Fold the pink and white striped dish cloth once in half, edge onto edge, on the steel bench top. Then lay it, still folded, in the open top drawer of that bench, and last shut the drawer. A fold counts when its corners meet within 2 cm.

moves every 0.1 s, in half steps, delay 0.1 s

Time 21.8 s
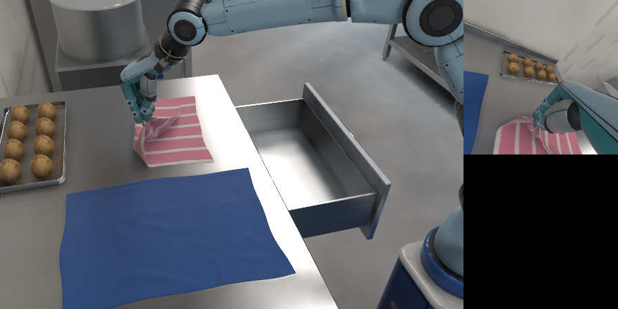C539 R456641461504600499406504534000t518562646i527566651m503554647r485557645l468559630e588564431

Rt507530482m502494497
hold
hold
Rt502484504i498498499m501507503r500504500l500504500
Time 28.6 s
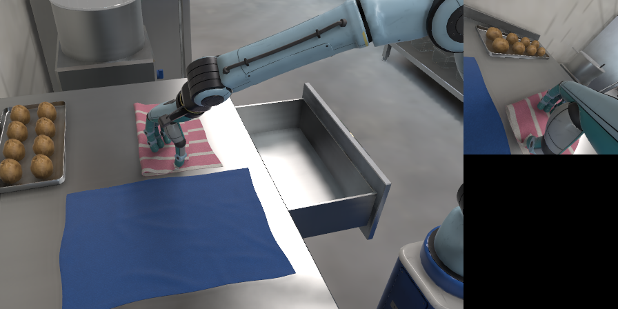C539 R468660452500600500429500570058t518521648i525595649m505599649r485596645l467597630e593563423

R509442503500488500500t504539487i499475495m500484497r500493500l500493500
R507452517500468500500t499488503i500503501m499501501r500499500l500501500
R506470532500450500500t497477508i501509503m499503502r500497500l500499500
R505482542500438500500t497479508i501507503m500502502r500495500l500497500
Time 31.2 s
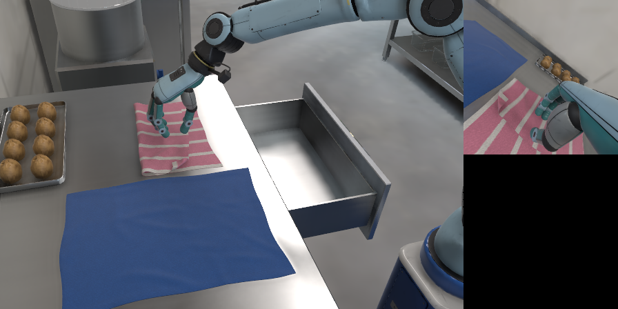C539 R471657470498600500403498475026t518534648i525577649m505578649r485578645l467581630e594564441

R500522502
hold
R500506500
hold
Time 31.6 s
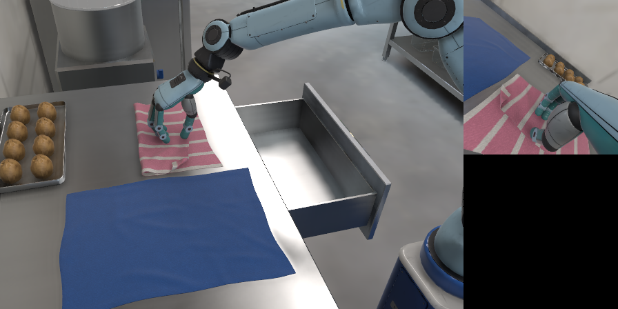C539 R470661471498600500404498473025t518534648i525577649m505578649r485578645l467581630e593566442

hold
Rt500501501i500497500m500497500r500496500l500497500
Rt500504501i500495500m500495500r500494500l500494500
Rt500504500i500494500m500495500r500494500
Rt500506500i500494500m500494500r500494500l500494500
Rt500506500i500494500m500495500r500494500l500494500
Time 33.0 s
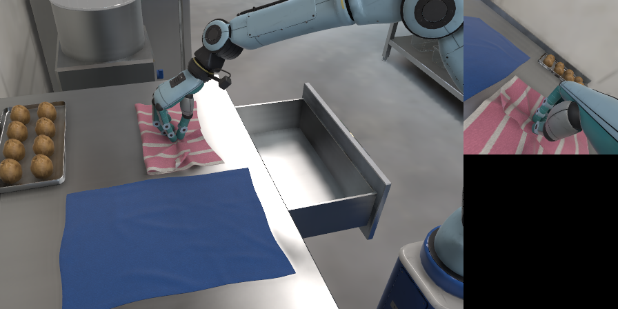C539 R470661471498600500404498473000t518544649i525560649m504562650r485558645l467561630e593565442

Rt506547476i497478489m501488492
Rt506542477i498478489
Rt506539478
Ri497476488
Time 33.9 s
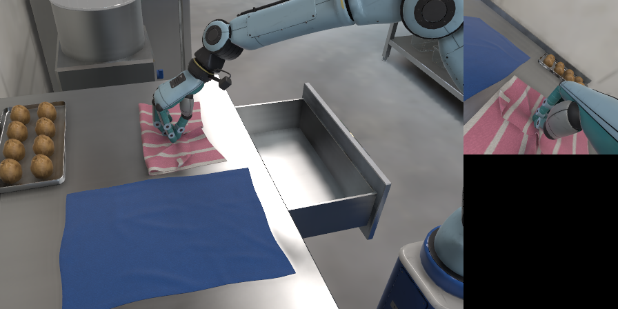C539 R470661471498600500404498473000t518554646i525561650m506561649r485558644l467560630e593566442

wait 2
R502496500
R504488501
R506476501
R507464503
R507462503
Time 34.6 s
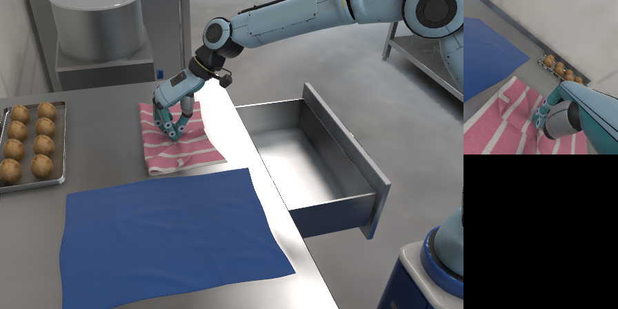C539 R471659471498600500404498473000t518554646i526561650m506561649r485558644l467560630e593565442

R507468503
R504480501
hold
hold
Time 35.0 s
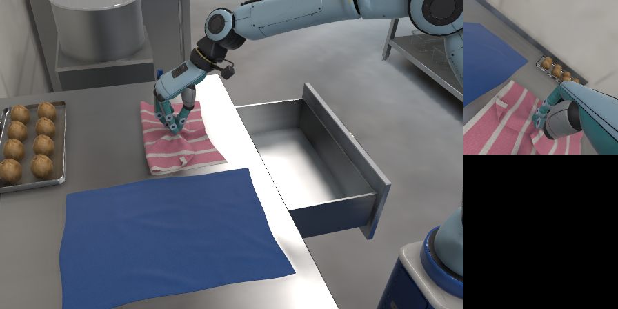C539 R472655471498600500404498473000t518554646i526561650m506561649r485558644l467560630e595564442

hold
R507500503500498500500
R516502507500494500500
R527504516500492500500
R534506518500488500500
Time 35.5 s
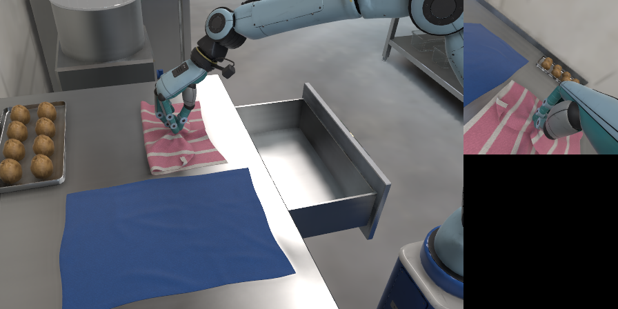C539 R473654472498600500404498472000t518554646i526561650m506561649r485558644l467560630e596563442

R536506522500488500500
R538506522500486500500
R534506520500488498500
R529506517500490498500
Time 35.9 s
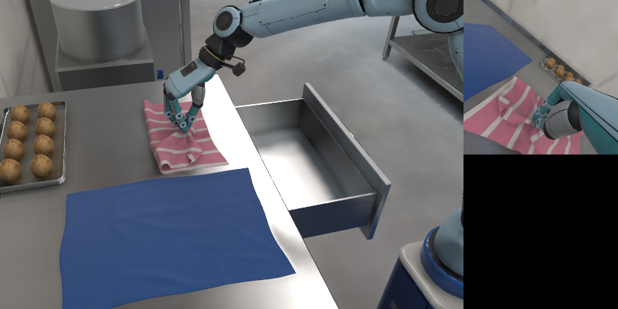C539 R478655475498600500406498466000t518554646i526561650m506561649r485558644l467560630e598563443

hold
R512502508500496500500
hold
R502500500
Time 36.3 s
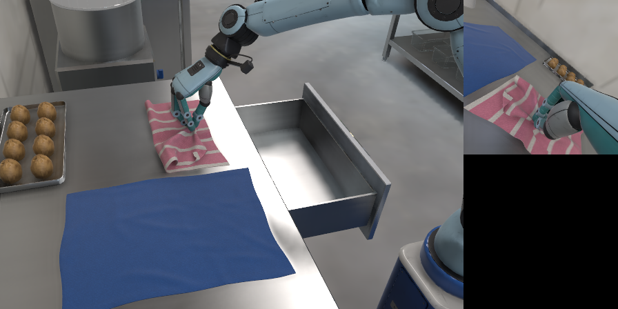C539 R482656477498600500407498462000t518554646i526561650m506561649r485558644l467560630e599563444

hold
hold
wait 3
R508500501
R514502500
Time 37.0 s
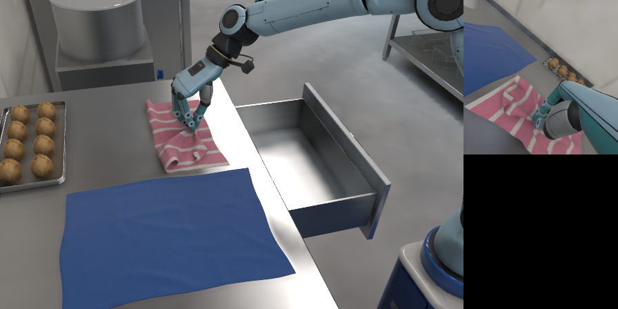C539 R482656477498600500408498462000t518554646i526561650m506561649r485558644l467560630e599563444

R522506498500504500500
R522510498500506500500
R520514499500510500500
R514516500500510500500
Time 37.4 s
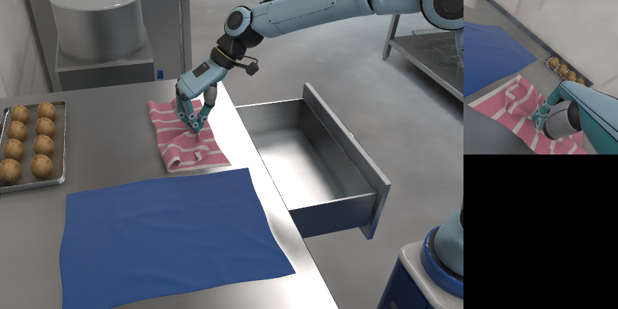C539 R485657476498600499407498463000t518554646i526561650m506561649r485558644l467560630e601562443

R508512501500508500500
R504508499
hold
hold
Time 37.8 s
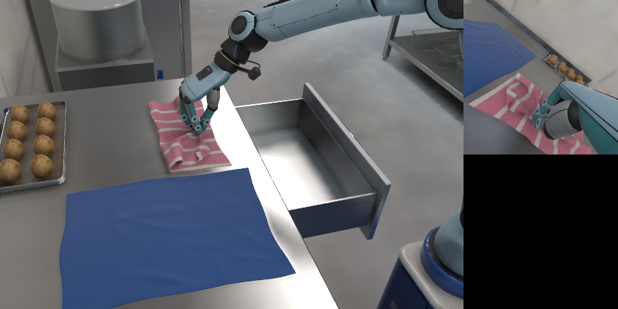C539 R486659476498600499406498467000t518554646i526561650m506561649r485558644l467560630e603561443

hold
R500504500i497475488
R500508500t504528486i498481492m499491495r500501500l500501500
R502510502t502507497i499495497m499499498r500506501l500506500
R504506501t501496501i501500499m499501500r500506500l500505499
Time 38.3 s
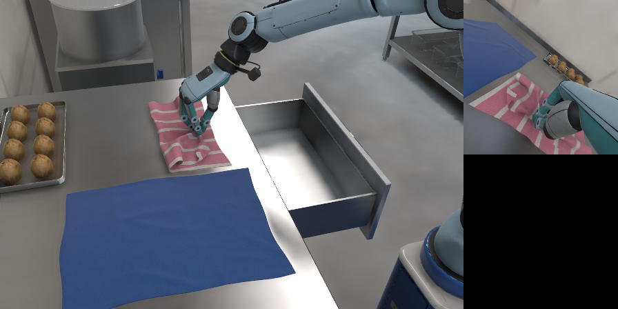C539 R486660476498600500406498467000t517554646i524562650m506561649r485558644l467560630e603561443

R507502503t502491502i503504500m500506500r500508500l498509500
R509500503t502493502i501502499m500503500r500502500l500503500
R509500503t502493501i501504499m500505500r500504500l500505500
R509500503t500498500i501501500m500501500r500501500l501501500
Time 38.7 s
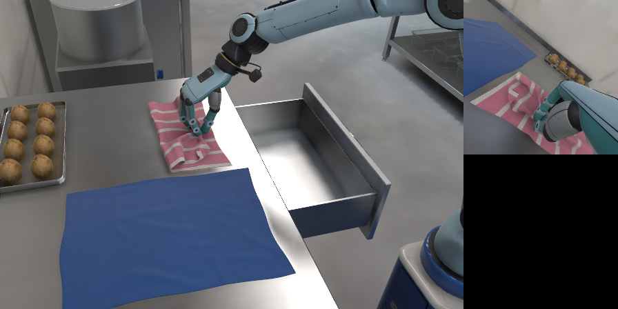C539 R487660477498600500406498467001t518547648i524565649m504565649r485566644l466568630e603561443

R508500501t500496500i500504500m500504500r500505500l500504500
R508500501t500499500i500502500m500502500r500502500l500502500
R509500503t500495500i500505500m500505500r500505500l500505500
R507500503t500499500i500501500m500501500r500501500l500502500
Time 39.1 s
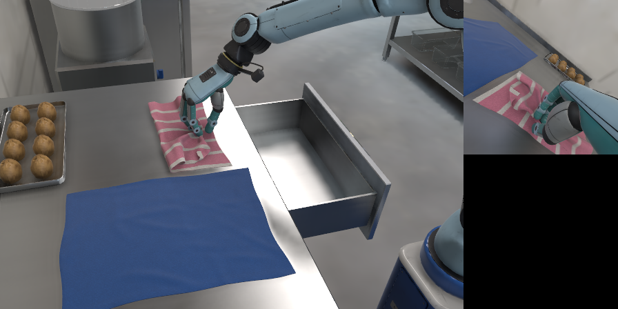C539 R488660477498600500406498467008t518543648i525568649m505569649r485569645l467571630e604561443

R507500503t500496500i500504500m500504500r500504500l500504500
R509500503t500499500i500501500m500501500r500502500l500501500
R509500503t500495500i500505500m500505500r500505500l500504500
R509500503t500493500i500507500m500507500r500507500l500507500
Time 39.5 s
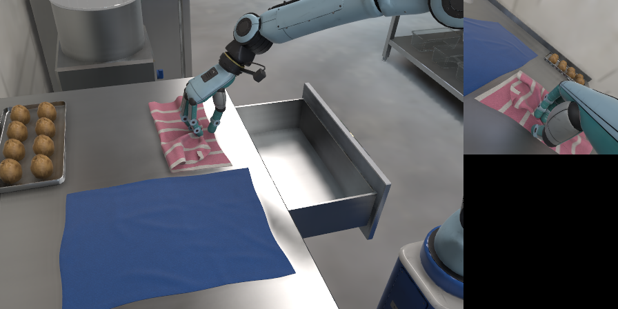C539 R489661477498600500406498467014t518540648i525572649m504572649r485573644l467575630e604561443

Rt500490500i500510500m500512500r500510500l500510500
Rt500489500i500511500m500511500r500511500l500511500
Rt500491500i500508500m500508500
Rt500495500
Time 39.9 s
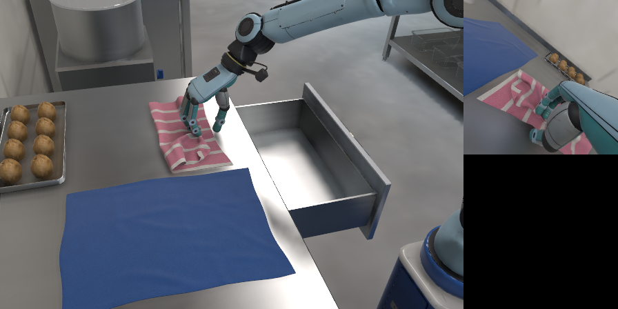C539 R490661478498600500405498467035t518530648i525582649m504583649r485583645l467585630e605561442

hold
hold
R498488498
R493476497
R487456496
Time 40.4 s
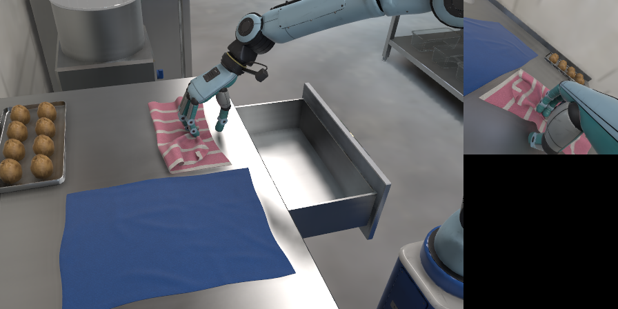C539 R490660478498600500405498467043t518525648i525586649m504587649r485587645l467589630e605561442

R481442495
R483444495
R485452495
R491468495
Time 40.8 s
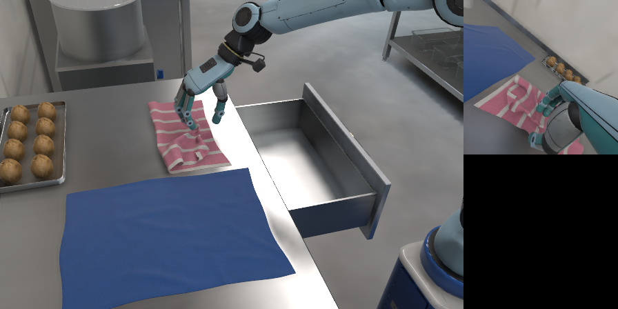C539 R488653477498600500405498467044t518525648i525586649m504587649r485587645l467589630e606560442

hold
hold
hold
hold
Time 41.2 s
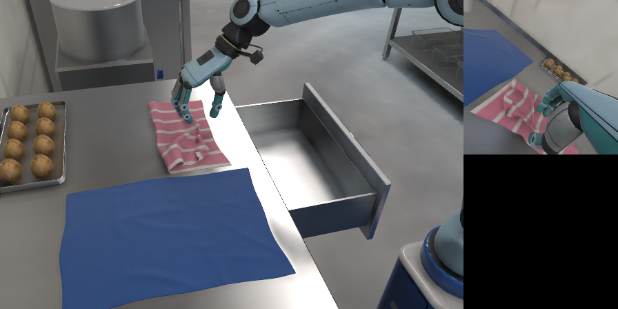C539 R487649476498600500406498467044t518525648i525586649m504587649r485587645l467589630e606559441

R501500494500506500500t500503500i500499500m500499500r500498500l501498500
R502502487500516500500t500507500i500496500m500496500r500495500l501495500
R501504471500532500500
R503504459500546500500i500496501m500496501r500495500l500496500
R503506449500556500500t500500499i500501500m500501500
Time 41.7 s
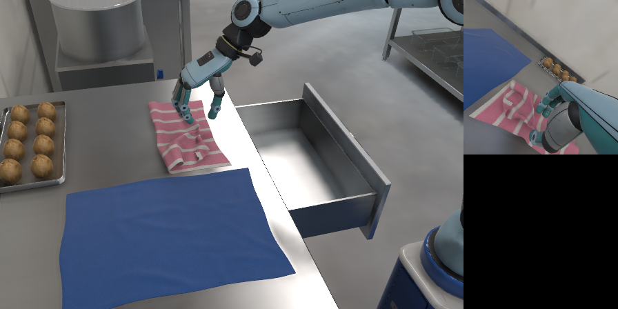C539 R487649475498600500404498474035t518531648i525583649m504584649r485583645l468585630e607558439

R506506442500562500500t501507498i500497499m500498499
R504506442500562500500t499500500i500498500m500498500
R504504444502560502500t500502500i500498500m500499500
R503504447502556502500t501511498i500493499m500497500
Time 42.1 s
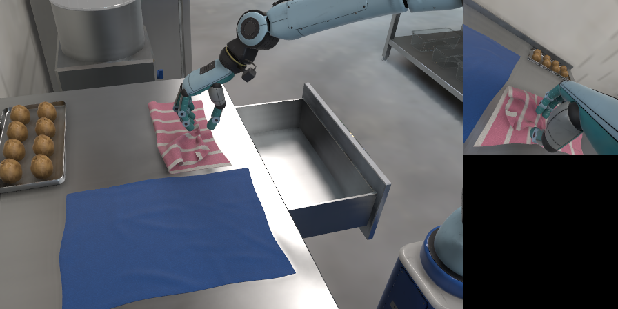C539 R487651467499600499400499505028t518535647i525581649m504582648r485580644l467583630e613555432

R503502449502554502500t502522493i499488497m501494498
R502502453500550502500t500496501i500501500m500499500
R501502461500542502500m500501501
R501502471500532502500
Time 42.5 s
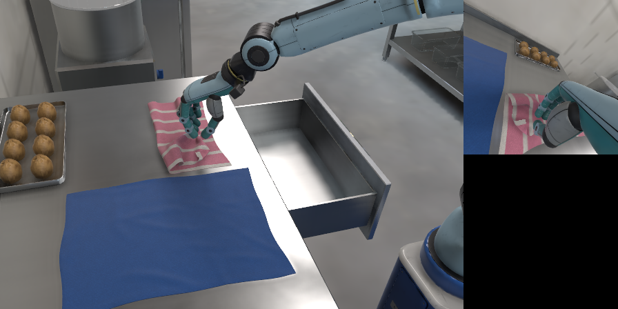C539 R488651459499600500406499534009t519548644i525572647m505577648r485580644l467583630e616553426

R501502482i500502501
R501500492500510500500
hold
hold
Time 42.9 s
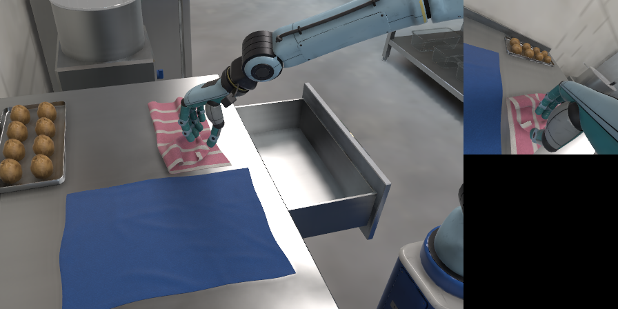C539 R488652455498600501411498546029t518532648i525580649m505580649r485580644l467583630e616553424

hold
R500500500l500499500
R499506496502502500500t500496500i500503500m500503500r500503500l500503500
R501514492502506502500t500494500i500506500m500505500r500506500l500505500
R502524486502508502500m500505500l500505500
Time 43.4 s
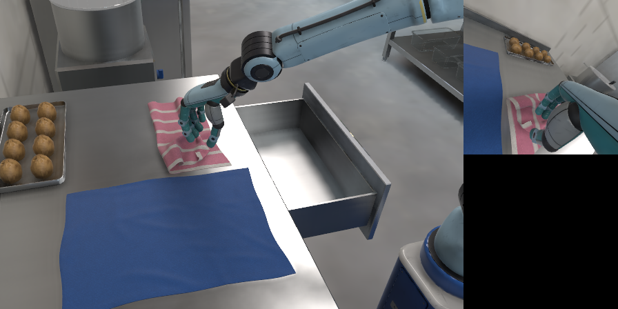C539 R488652455498600501412498547030t518532648i525580649m505580649r485580644l467583630e616553424

R501530484500510502500
R502534486500508502500
R500532490
R501530494
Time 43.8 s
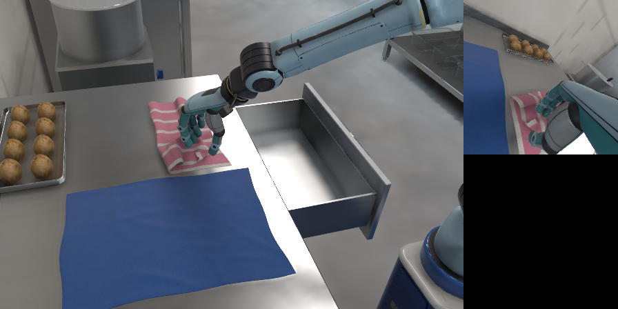C539 R488656453497600502414497551041t518527648i525585649m505585649r485586645l467588630e615554423

R500526498
hold
hold
hold
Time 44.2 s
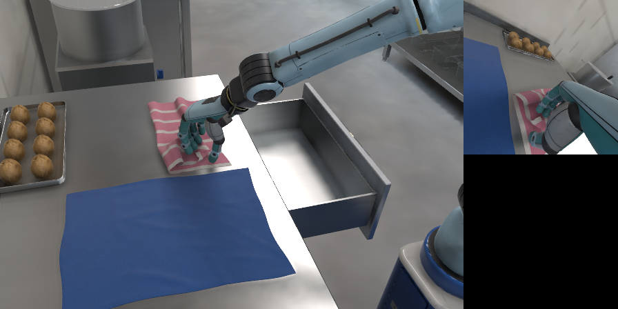C539 R488660452497600502415496552041t518526648i525585649m505585649r485586645l467588630e614555423

hold
R502500498t500503500i500498500m500498500r500498500l500499500
R504500497t500506500i500495500m500495500r500495500l500495500
R506500497t500506500i500495500m500495500
R506500497t500505500i500494500m500495500r500495500l500495500
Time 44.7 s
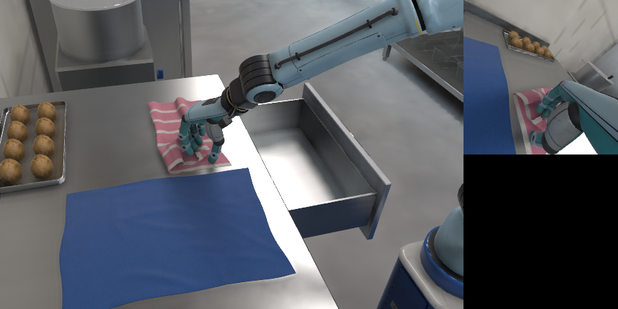C539 R488660452497600502415496552036t518529648i525583649m505583649r485584645l467586630e614555423

R506500497t500504500i500494500m500495500r500495500l500495500
R506500497t500504500i500494500m500495500r500495500l500495500
R506500497t500504500i500494500m500495500r500495500l500495500
R506498497t500504500i500494500m500494500r500495500l500494500
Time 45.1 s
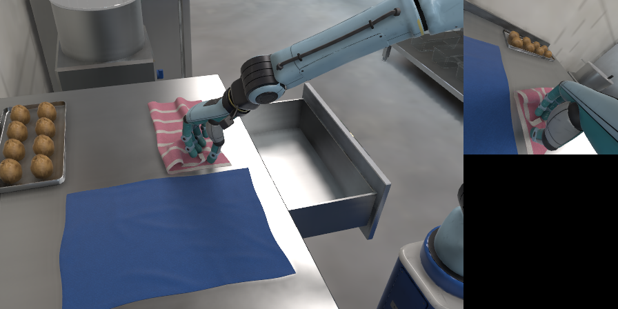C539 R489661452497600502415496552023t518535648i525576649m505577649r485577645l467579630e614555423

Rt500504500i500494500m500494500r500495500l500494500
R506498497t500504500i500494500m500494500r500495500l500494500
R506500497t500505500i500494500m500494500r500495500l500494500
Rt500505500i500494500m500494500r500495500l500494500
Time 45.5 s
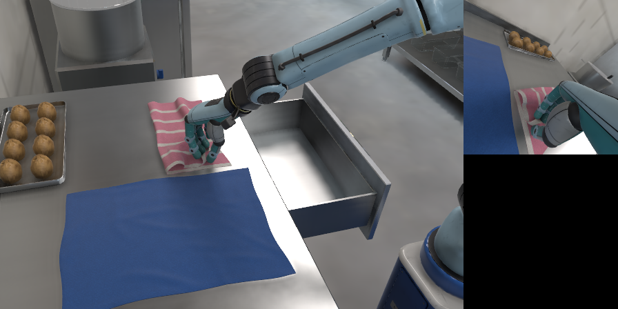C539 R489660452497600502415496552011t518540648i525569650m505570649r485571645l467572630e615555423

R504500497t500505500i500493500m500494500r500495500l500494500
Rt499505500i500493499m500494499r500495500l501494500
Rt499505500i500493499m500494500r501495500l501494500
Rt500506499m500494499r501495500l501495500
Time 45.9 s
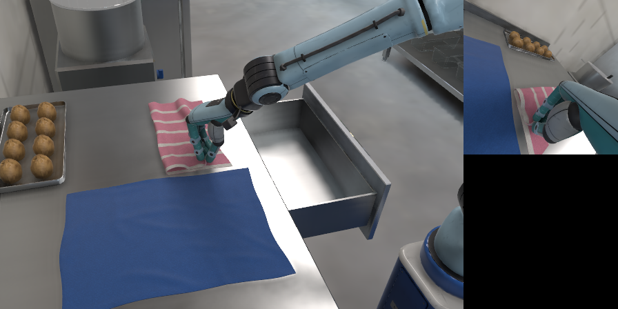C539 R490660451497600502415496552000t518545648i525562650m505562649r485565645l467565630e616555423

Rt500508499i500497499r500495500
Rt501512496i499494498r500495500
Rt503529489i498485494m501493496
Rt506543478i497476489m502488493
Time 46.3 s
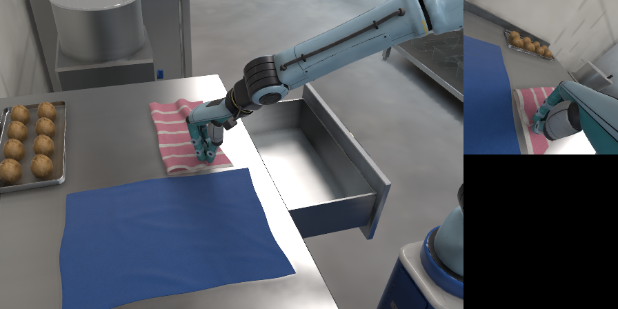C539 R490660451497600502415496552000t517546649i526560650m504559650r485559645l468560630e616555423

Rt507546475i497474487m502486492
hold
hold
Rt507545475
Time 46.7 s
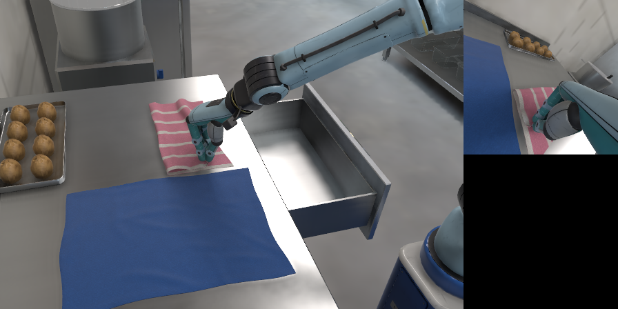C539 R490660451497600502415496552000t517548648i525559649m502558649r485557645l468560630e616555423

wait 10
R498492502
R497482505
R495472507
R491466508500500498500m504488493
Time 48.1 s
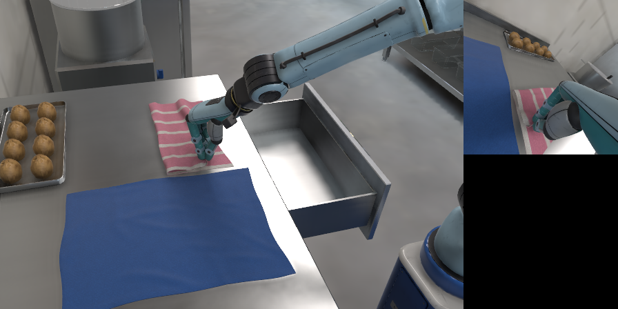C539 R490659451497600502415496552000t517548648i525559649m502558649r485557645l468560630e616554423

R484460511497496494500
R476454514494492489500m503487493
R472454515494488487500
R474460513494488489500
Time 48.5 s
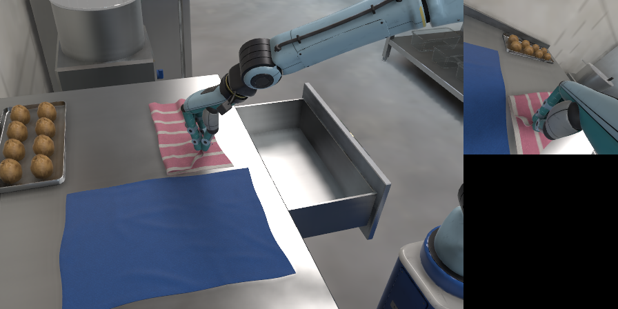C539 R488653453500600500413500550000t518549648i525560649m505559649r485557645l468560630e615554423

R483472505495492493500
R490484504
hold
hold
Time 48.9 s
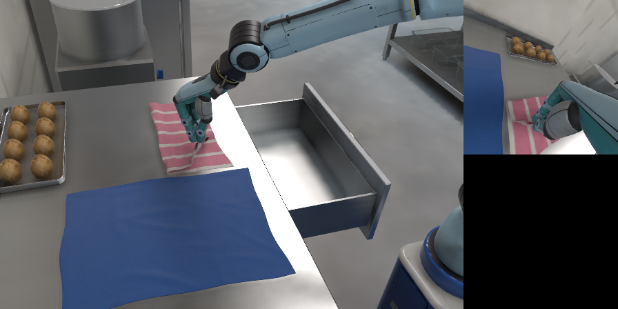C539 R485649454504600498411505546000t518549648i525560649m504559649r485557645l468560630e612554425

hold
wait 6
R501492496
R502484489
R505474483
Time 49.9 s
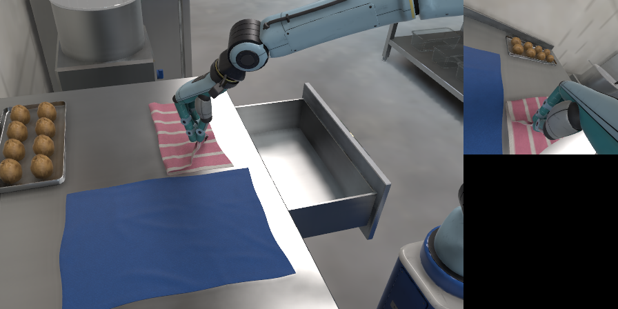C539 R485648454504600497411505546000t518549648i525560649m504559649r485557645l468560630e612554425

R506468479
R507466481
R505470483
R504478487
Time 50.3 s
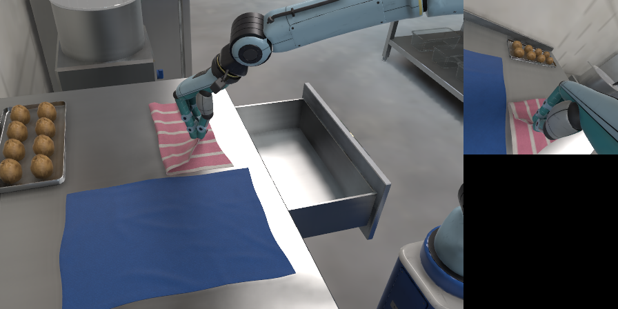C539 R486644451504600497411505546000t518549648i525560649m504559649r485557645l468560630e614553424

hold
hold
hold
hold
hold
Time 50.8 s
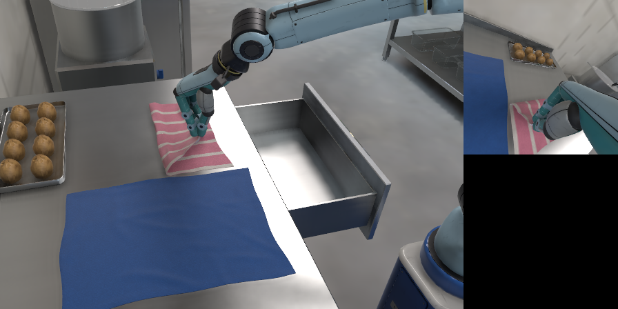C539 R486642450504600497411505546000t518549648i525560649m504559649r485557645l468560630e616552423

hold
hold
hold
hold
R500500500
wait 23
R510506500503500504500
